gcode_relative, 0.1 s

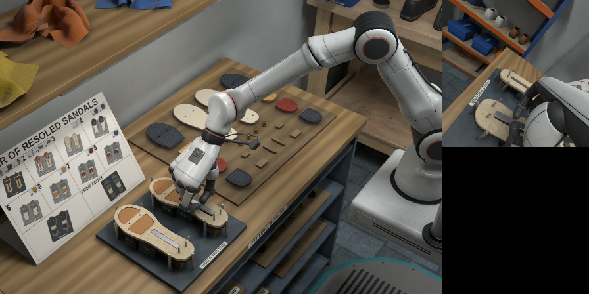R 515 440 898, 0 -1 -100, 8 100 -1, 0, tips 25 51 155, 26 81 157, 9 64 89, -14 61 79, -31 59 72. Base. Camera -232 1343 2130, 45 -60 -66, -79 -61 2

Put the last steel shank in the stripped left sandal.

G91 G1 X0.1 Y-0.6 Z-3.2 A-0.2 B1.1 C-1.0 S0.0
